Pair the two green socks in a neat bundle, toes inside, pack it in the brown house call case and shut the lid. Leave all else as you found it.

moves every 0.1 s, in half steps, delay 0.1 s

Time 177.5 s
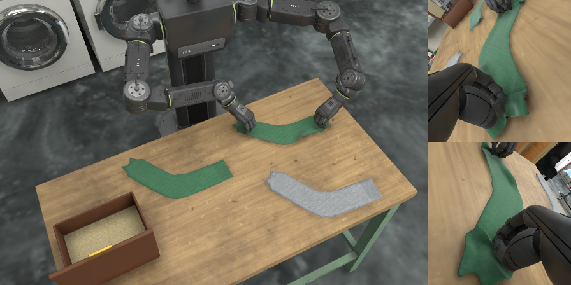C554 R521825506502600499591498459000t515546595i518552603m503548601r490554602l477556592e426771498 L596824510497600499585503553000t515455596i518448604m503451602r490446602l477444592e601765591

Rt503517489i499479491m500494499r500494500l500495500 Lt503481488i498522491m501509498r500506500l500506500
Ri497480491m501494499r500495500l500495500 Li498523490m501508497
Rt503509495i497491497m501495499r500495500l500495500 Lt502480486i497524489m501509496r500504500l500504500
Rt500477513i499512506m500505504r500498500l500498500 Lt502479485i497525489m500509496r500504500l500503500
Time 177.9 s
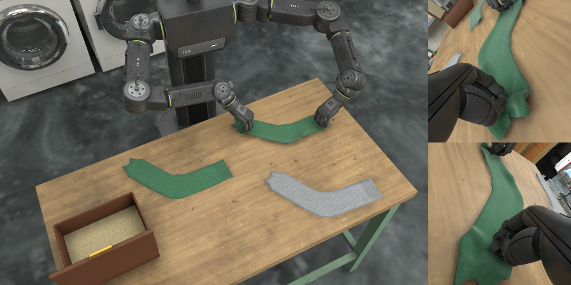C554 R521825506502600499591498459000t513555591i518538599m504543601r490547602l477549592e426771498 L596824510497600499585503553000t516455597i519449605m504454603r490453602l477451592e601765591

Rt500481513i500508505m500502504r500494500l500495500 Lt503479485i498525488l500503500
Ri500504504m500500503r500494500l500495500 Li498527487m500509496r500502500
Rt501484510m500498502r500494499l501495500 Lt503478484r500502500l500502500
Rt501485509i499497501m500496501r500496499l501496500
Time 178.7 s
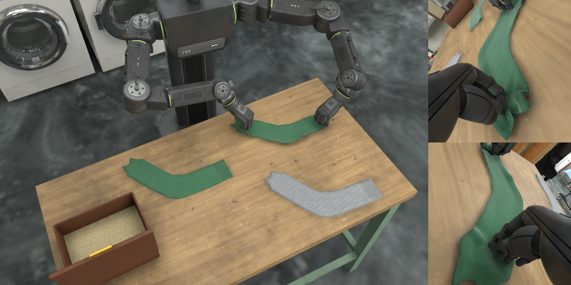C554 R521824506502600499591498459000t511550600i519545606m503541606r490538602l477540592e426771497 L596824510497600499585503553000t516454598i519448606m504458603r490458602l477456592e601765591

Rt507528479i496473485m502485491 Lt503477483i497529486l500501500
Rt508529477i496473484 Lm500508496
Rt508526479i496476486
Rm501492495 Lt503476482m501508496r500501500l500501500
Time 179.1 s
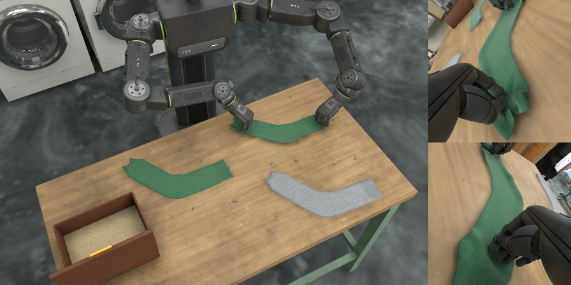C554 R521825506502600499591498459000t511556597i518539604m504534603r490538602l477540592e426771498 L596824510497600499585503553000t516454598i519448606m502460602r490458602l477457592e601765591

Rt507523481 Li497530485r500501500
Ri496477486 Lr500501500l500501500
R498496500500500498500t507521483i496478487m501494496l500501500 Li497531485r500501500l500501500
R498488502499500496500t505506495i498488493m500502499r499505501l499504500 Lm501505498
R496482502497500494500t502488505i499499499m500507502r500506500 Lt503476482
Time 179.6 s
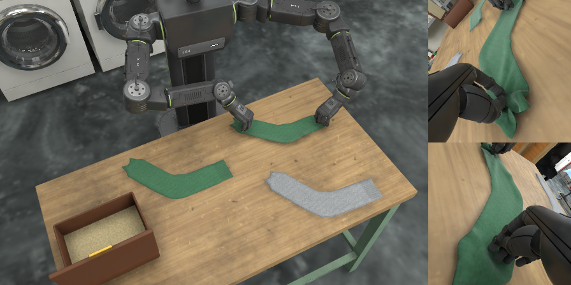C554 R521824506502600499591498459000t511556597i518539604m504534602r490538602l477540592e426771498 L596824510497600499585503553000t516453598i519447607m503462601r490460602l476458592e601765591

R496478502497500492500t501472507i500511501m499513502r500510500l499513501 Lt503475481l501501500
R498482500t501467508i500516502m499518504r500511500l500514500 Li497532484r500501500
R498488500t501469508m498524505r500513500l501512500 Lm501504497
Rt500467510i500518503m498524508
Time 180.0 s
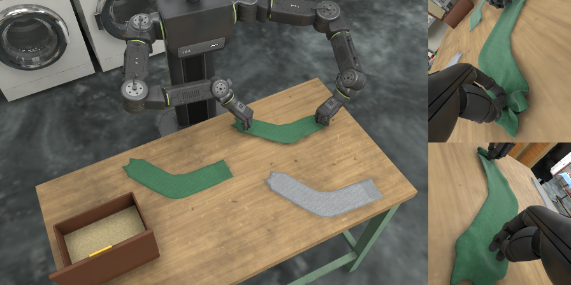C554 R521821506505600498591494459000t512553595i518540602m504533597r489549602l476552593e424770497 L596824510497600499585503553000t516453599i519447607m503464602r490461602l477459592e601765591

Rr500506500l501505499 Lm501505497
Rm499519508
Rl500502500
hold
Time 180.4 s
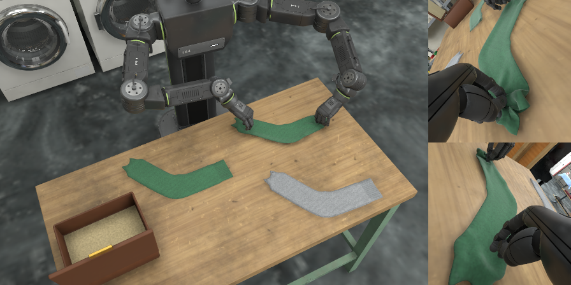C554 R521821506506600498591494459000t512551595i517539600m504537596r489558602l477560591e424770497 L596824510497600499585503553000t517453599i519447607m504465601r490462602l477459592e601765591

Rm499518508 Lt502475480i497533484m500501499l500501500
hold
hold
Rm499518508
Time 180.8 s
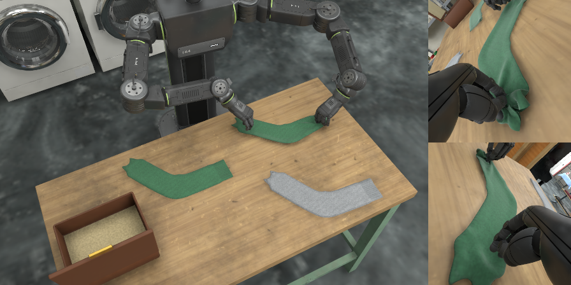C554 R521821506506600498591494459000t512551595i517539600m504538596r489559602l477560592e424770497 L596824510497600499585503553000t517453599i518447607m504467599r490462602l477460592e601765591

Rt500475510i501515506m499515509r500495500l500495500
R499498504t500469510i501520506m499518509r500501500l500501500
R499496506t500475509i500515505m499513507r500496500l500496500
R497496508t500469509i501520505m499517508r500503500l500503500
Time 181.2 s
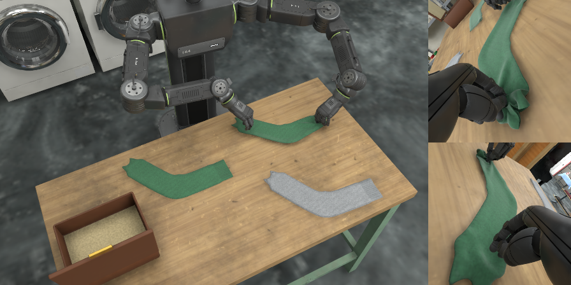C554 R521821506506600498591494459000t512551595i518538600m504538596r489557602l476559592e424770497 L596824510497600499585503553000t517453599i518447607m504467599r490462602l477460592e601765591

R497496508t500464509i501523505m499525508r500508500l501508500
Rt500459510i501530506m498530509r500514500l500514500
Rt500457510i501529507r500512500l501510500
Rm499526509r500508500
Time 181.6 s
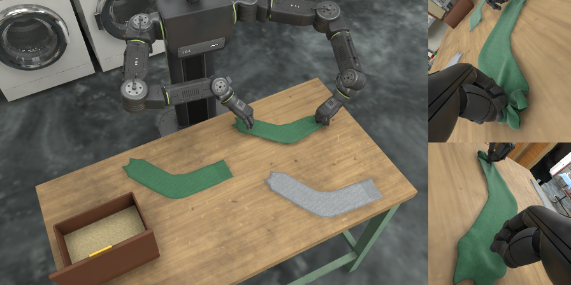C554 R521820507506600498591494459000t512549595i517538598m504541595r489567602l477569592e424770497 L596824510497600499585503553000t517453599i518447607m504467599r490462602l477460592e601765591

Rt500458509l500504499
hold
hold
Ri501529507
hold
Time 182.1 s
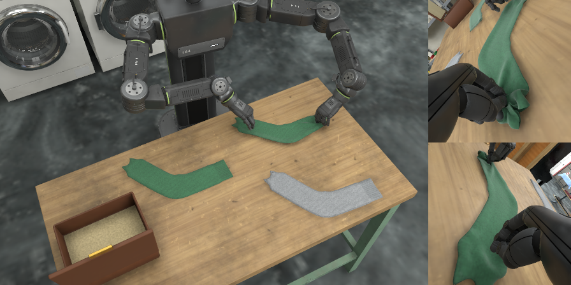C554 R521820507506600498591494459000t512548595i517538598m504542595r489572602l477574591e424770497 L596824510497600499585503553000t517453599i518447607m504467599r490462602l477460592e601765591

hold
Ri501528508
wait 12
Ri501529507
hold
hold
Ri501528508
hold
hold
hold
hold
hold
hold
hold
R498496502t500471509i501521507m499515509r500487500l500488501
R498494502t500466509i501526507m499519509r500493500l500494501
Rt500460509i501528507m499527510r500502499l500502500
R498496500t500458510i501532508m499531511r500513499l500511498
Rt499450510i501542508m499534511r500516500l500513497
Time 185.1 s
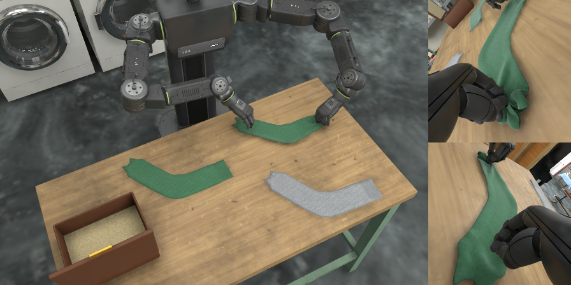C554 R521820508506600498591494459000t512548595i517538598m504542595r489566602l476569592e424770497 L596824510497600499585503553000t517453599i518448607m504467599r490462602l477460592e601765591

Rt498446509i501548507m498539511r500516500l500513495
Rt500443508i501545508m498540511r500513500l500510495
Rt498443507i502545506l500506497
Rt503459499i499532497m502525501
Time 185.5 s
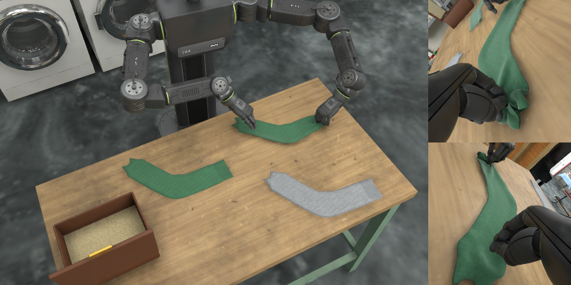C554 R521819507506600498591494459017t509530604i518556607m502563604r489586602l476585587e424770497 L596824510497600499585503553000t517453599i518448607m504467599r490462602l477460592e601765591

Ri499511497m502511499
Rt502495499m501507499
hold
Rt500503501i500496501m500497500r501497500l500498501
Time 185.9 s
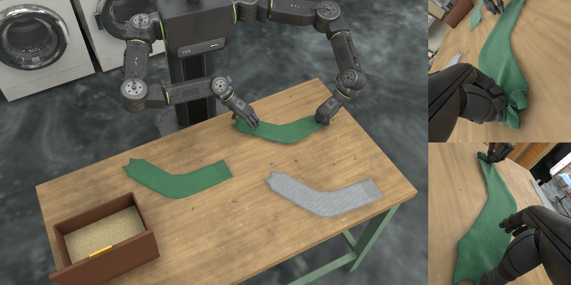C554 R521819507506600498591494459081t512490603i518588605m503589605r489589602l476588586e424770497 L596824510497600499585503553000t517453599i518448607m504467599r490462602l477460592e601765591

R498504502500496500500t500505501m500495500r501495500l500497502
R496508502500494498500t500508501i500493501m500492500r500493500l501495503
R496510502i500495500m500495500r500495500l501493503
R496510502t500507500i500494500m500493500r500493500l501491504
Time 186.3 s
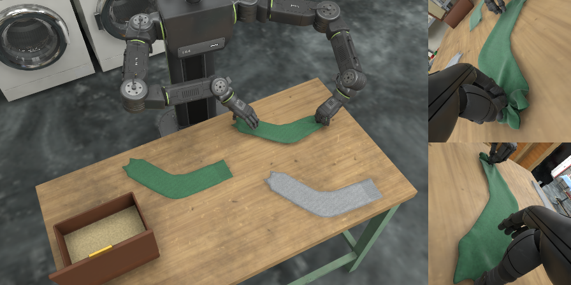C554 R521820508506600498592494461073t513496605i518582606m503583605r490583602l477583588e424770497 L596824510497600499585503553000t517453599i518448607m504467599r490462602l477460592e601765591

R498510502500500502500t500510500i500490500m500490500r500490500l500492503
R498512500t500504500i500499500m500499500r500494500l500497501
R498514500t500512500i500495500m500497500r500495500l500497501
R498514500t500503500i500498500m500496500
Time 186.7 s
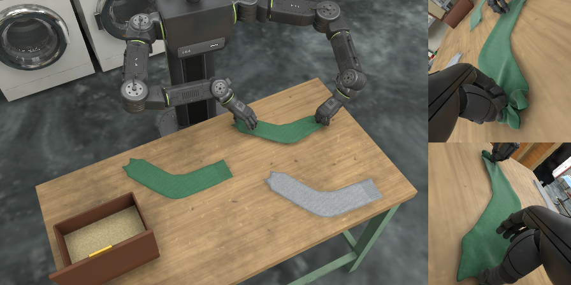C554 R521823508505600498592494461059t513504605i518575606m503576605r490574602l477575591e424771498 L596824510497600499585503553000t517453599i518448607m504467599r490462602l477460592e601765591

R498512500l500498500
R498508500t500502500i500497500m500495500r500496500l500496500
R502504500t500503500m500495500r500495500
R506504497498500498500t500504500i500494500m500495500r500495500l500496500
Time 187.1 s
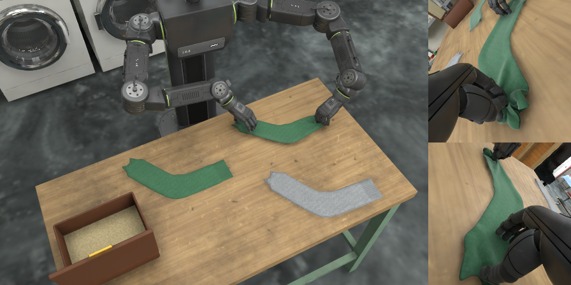C554 R521824508505600498592495461049t513509605i518571606m503570605r490570602l477571592e424772498 L596824510497600499585503553000t517453599i518448607m504467599r490462602l477460592e601765591

R507504495498500496500i500497500m500495500r500495500l500496500
R509504495497500494500t500508500i500494500m500495500r500495500l500493500
R509504495497500492500t500511500i500494500m500495500r500495500l500496500
R510506497497500492500t500512500i500492500m500493500r500492500l500494500
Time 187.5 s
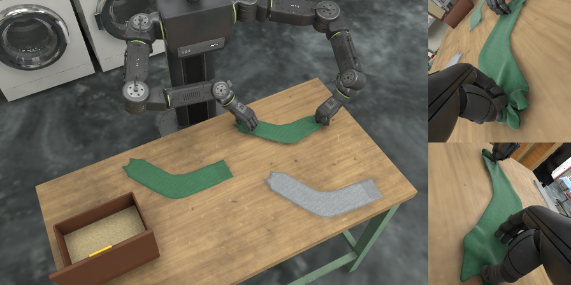C554 R523824507507600497592493461041t512511605i518565606m503564605r490564602l477564592e425772498 L596824510497600499585503553000t517453599i518448607m504467599r490462602l477460592e601765591

R510506497497500490500t501511500i500493500r500495500
R508506497497500490500t501504500i500493500m500495500r500495500l500496500
Rt501504500i500495500m500495500r500496500l500495500
Rt501501500i500497499m500499500r500495500l500495500
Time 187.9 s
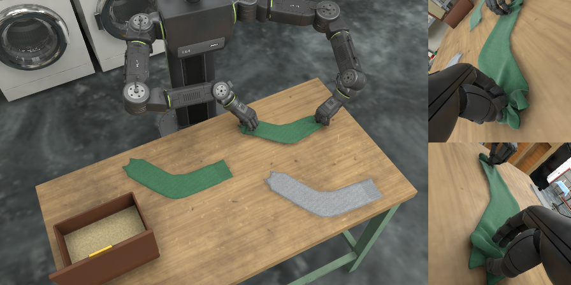C554 R525824507511599496592488462023t512521605i518556606m503557605r490557602l477559592e425774498 L596824510497600499585503553000t517453599i518448607m504467599r490462602l477460592e601765591

Rt502511498i500493498m500498499r500494500l500493500
Rt501502500i500499500m500498500r500499500l500499500
Rt501503500i500499500r500498500l500498500
Rt501508497i500495498m500496499r500496500l500496500
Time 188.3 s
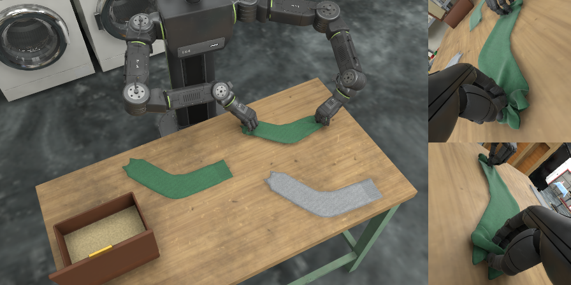C554 R525824506512599495591487462013t513527604i518552605m503554605r490552602l477554592e425775498 L596824510497600499585503553000t517453599i518448607m504467599r490462602l477460592e601765591

Rt502517494i499489497m500494498r500495500
Rt501513496i499492498l500496500
Rt501505499i500496499m500498500r500498500
Rt501501500i500497499r500498500l500498500
Ri500496499m500498500r500497500l500498500
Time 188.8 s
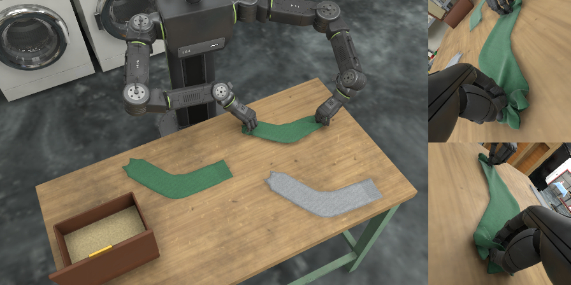C554 R525825506512599495591487461003t513534602i517548604m503550604r490547603l476548592e425775498 L596824510497600499585503553000t517453599i518448607m504467599r490462602l477460592e601765591

R502500500500500502500t501508497i500493498m500497499
R506498497t501510497i500492498m500496499l501498500
R506498497502500504500t501511496
R504498498502500504500i499492497m500496499r500499500
R500498500502500504500t501512496i499491497m500496499r500498500l500498500
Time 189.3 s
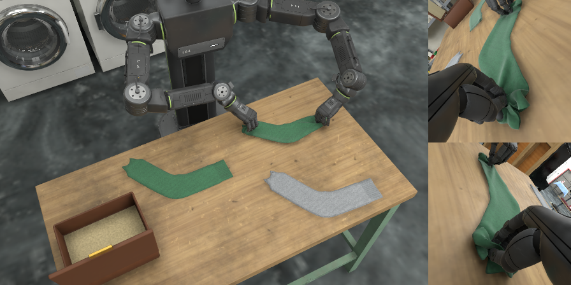C554 R526825506511599496591488461001t513534602i518547605m503548604r490544602l477546592e426774498 L596824510497600499585503553000t517453599i518448607m504467599r490462602l477460592e601765591

hold
R498500500m501496498
Rt501513495i499490496m501495498r500498500l500499500
hold
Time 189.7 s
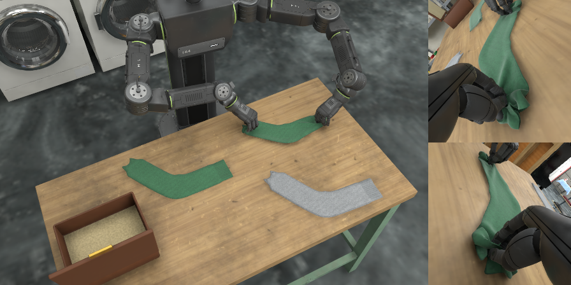C554 R526824506509600497592490461001t513534603i518547605m504548605r490543603l477544592e427774498 L596824510497600499585503553000t517453599i518448607m504467599r490462602l477460592e601765591

hold
Ri500489496
hold
R500494500m500495498l500499500 L498496498
R500488498 L498488496
R501478496500500502500t501512495i499490496 L495480495
R501472494t501511496i499491497 L493472495e501486490
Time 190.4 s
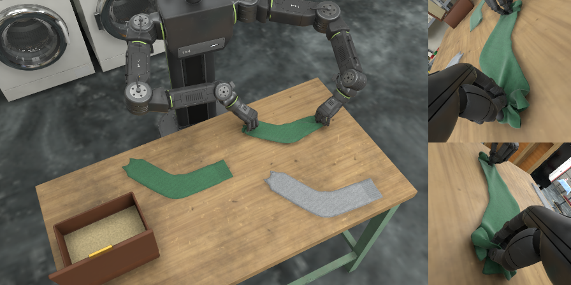C554 R526824505509600497592490461000t513534603i518546605m504547605r490541603l477543592e427773498 L596823509497600499585503553000t517453599i518447607m504467599r490462602l477460592e601765590

R501468494 L493470493
R501470494t501510497m500496499 L493468493
R501472494500500502500t500508497i499492497r500499500 L495472493
R501476494t500506498i499494498m500497499l500499500 L495474495
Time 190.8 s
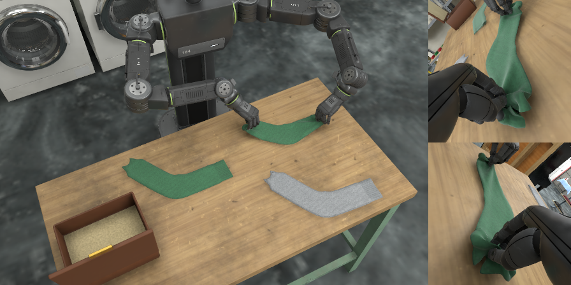C554 R527818504508600497592491461001t513533604i518546606m504547605r490541603l477542592e427770497 L595818508498600499585503553000t517453599i518447607m504467599r490462602l477460592e601763590

R501484496t500504499
R500490498t500503499i500495498m500498499 L498490500
R498496500t500502500i500496499
Rt500502500i500497499
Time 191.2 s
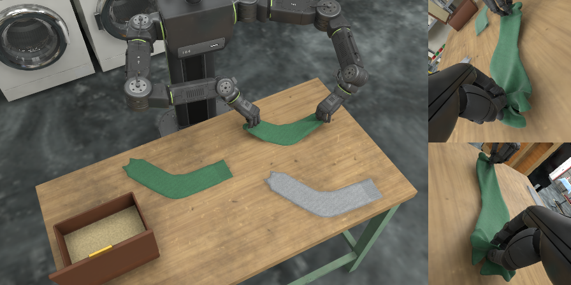C554 R527816503507600497592492461002t513532604i518546606m503546605r490540603l477542592e428767497 L595816507497600499585503553000t517453599i518447607m504467599r490462602l477460592e601762589

Rt500502500m500499500
Rr500499499
Rt500502499l500499500
Rr500499500
R498496502 L496496501
R498486502e500486500 L496486501e499486494
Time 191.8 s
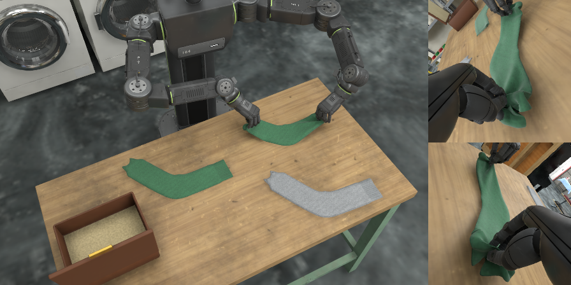C554 R527816503507600497592492461002t513531604i518545605m503546606r490539602l476541592e428767497 L595816507497600499585503553000t517453599i518447607m504467599r490462602l477460592e601762589

R498470502t500502500e500470500 L496470501e499470494
R496452501e500452500 L498452502e499452496
R496440501e500444500 L498440502e499446496
R498432500e500438500 L498432502e499442496
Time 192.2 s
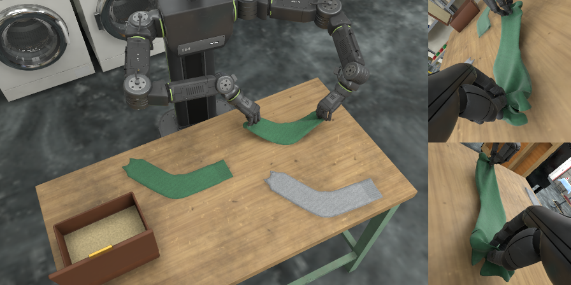C554 R527812503507600497592492461002t513530605i518545605m503546606r490539602l477541592e428763497 L595812507497600499585503553000t517453599i518447607m504467599r490462602l477460592e601757589

R498434502e502440500 L498432502e499442496
R498440502i500498500e502444500 L498440502e499446496
R498446502e500450500 L498446502e499450496
R498446500e500448500 L496446501e499450494
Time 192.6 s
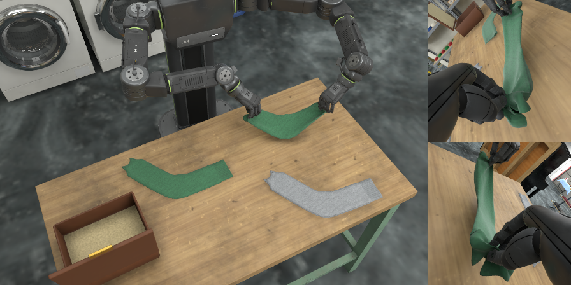C554 R527800503507600497592492461002t513531605i518545606m503546606r490539602l477541592e428752497 L595800507497600499585503553000t517453599i518447607m504468599r490462602l477460592e601747589

R498446500m500498499r500499500e500448500 L496444501e499448494
R496446502e500446500 L496444501e499446494
R496446502e500446500 L498442502e499446494
R496448502m500499500e500448500 L498448502e499446494
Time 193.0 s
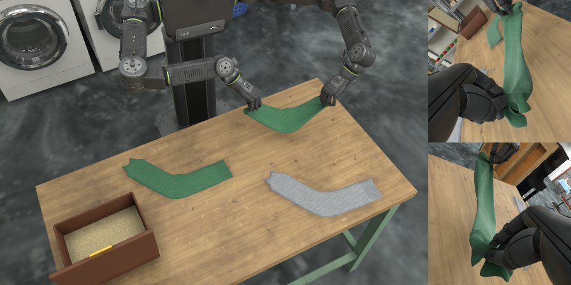C554 R527791503507600497592492461002t513530605i518545606m503545605r490538602l477541592e428743497 L595791507498600499585503553000t517453599i518447607m504468599r490462602l477460592e601738589

R498458500e500454500 L498458502e499450494
R498476500
Ri500498499l500499500 L496488501
Rt500503499
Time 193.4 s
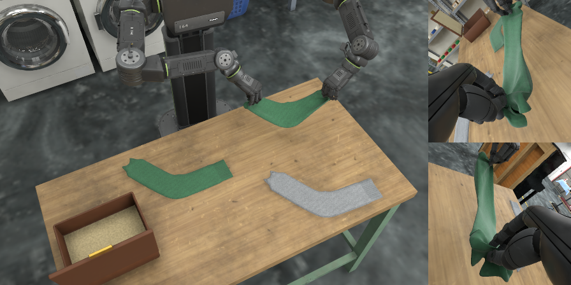C554 R527784503507600497592492461002t513530605i518545606m503545606r490538602l477541592e428735497 L595784507498600499585503553000t517453599i518447607m504468599r490462602l477460592e601729589

hold
hold
hold
hold
hold
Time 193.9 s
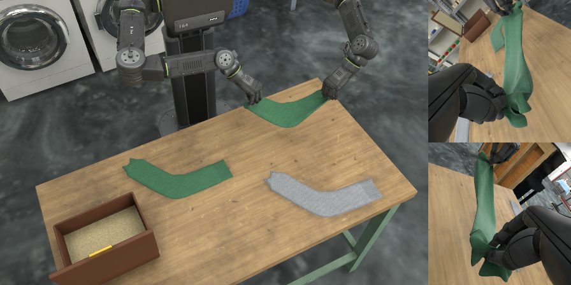C554 R527783503507600497592492461002t513530605i518544606m503545606r490538602l476540592e428735497 L595783507497600499585503553000t517453599i518447607m504468599r490462602l477460592e601729589

hold
B502495500
B508486500
R494498501 B514473500
B520462500
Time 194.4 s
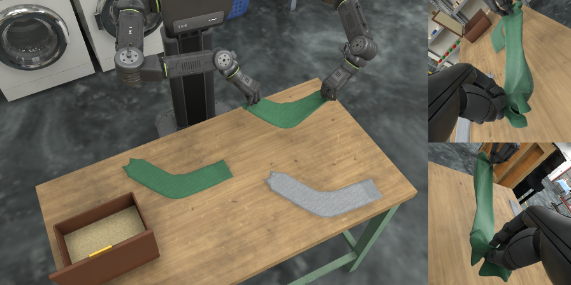C554 R525783501507600497592492461002t513530605i518544606m503545606r490538602l476540592e426735495 L593783505497600499585503553000t517453599i518447607m504468599r490462602l477460592e599729587

B525453500
B529447500
B530443500
B530443500
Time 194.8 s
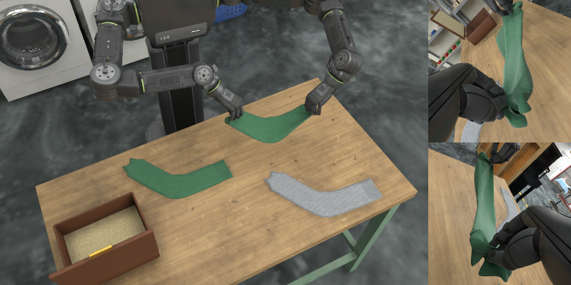C554 R508784484508600497592492461002t513530605i518544606m503545606r490538602l476540592e411735480 L576783488498600499585502553000t517453599i518447607m504468599r490462602l477460592e584729572

B528446500
B526451500
B522459500
B516469500
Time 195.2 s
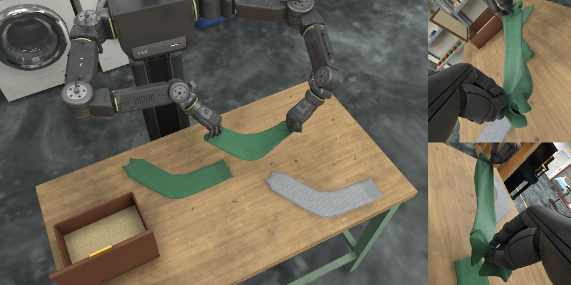C554 R490783466508600497592492461002t513530605i518544606m503545606r490538602l476540592e394735462 L558783470498600499585502553000t517453599i518447607m504468599r490462602l477460592e566729555

B510481500
hold
hold
hold
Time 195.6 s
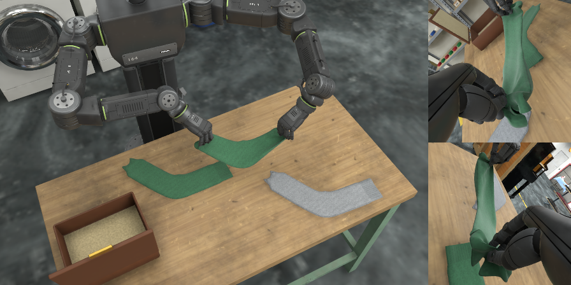C554 R485783461508600497592492461002t513530605i518544606m503545606r490538602l476540592e386735455 L552783465498600499585502553000t517453599i518447607m504468599r490462602l477460592e559729547

hold
hold
hold
hold
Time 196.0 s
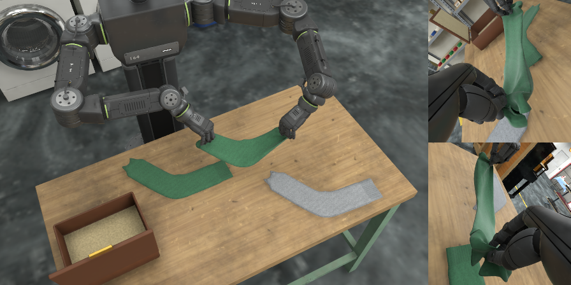C554 R485783461507600497592492461002t513530605i518544606m503545606r490538602l476540592e387735455 L553783465498600499585502553000t517453599i518447607m504468599r490462602l477460592e559729547

hold
hold
hold
hold
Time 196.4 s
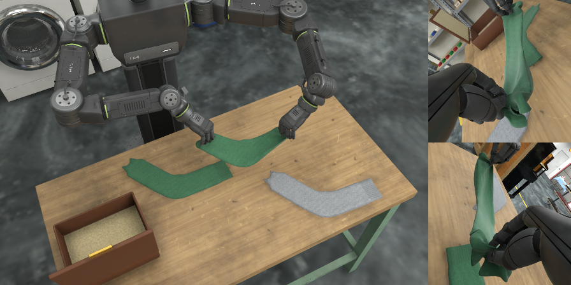C554 R486783461507600497592492461002t513530605i518544606m503545606r490538602l476540592e387735455 L554783465497600499585503553000t517453599i518447607m504468599r490462602l477460592e559729547

R477502495500502500500 L477502491500502500500
R456506490500504500500 L455506482500504500500
R434510486500506502500 L432510473500506500500
R421514484500506502500 L419512466500506500500
